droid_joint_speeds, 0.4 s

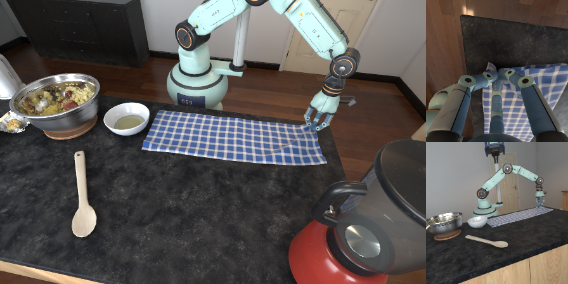R joints -63 45 76 -8 56 91, 268 541 36, 0 0 -100, 92 -40 0, 0, tips 0 -7 146, 8 6 148, -5 2 144. Torso joints 292. Camera 944 243 570, -69 -9 -72, -17 99 3

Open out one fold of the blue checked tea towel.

[0.00, 0.07, -0.01, -0.01, -0.04, 0.20, 0.78, 0.000, 0.000, 0.000, 0.000, 0.000, 0.000, 0.000, 0.000, 0.000, 0.000]
